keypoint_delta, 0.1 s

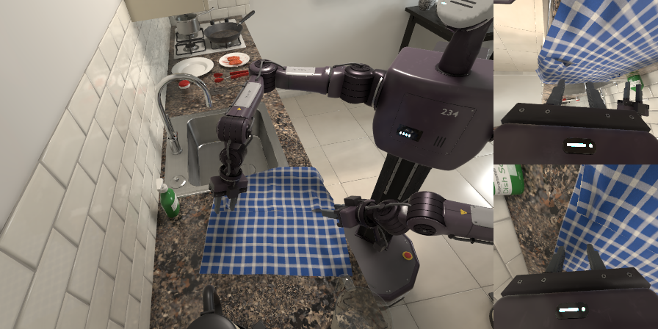R -141 740 521, -26 94 -23, 86 33 38, 42. L 195 725 480, -48 66 58, -86 -22 -46, 42. Camera 1733, -7 72 69, 100 9 0

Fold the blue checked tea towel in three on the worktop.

R500498491506497487496500504 L512497499488502473478501488
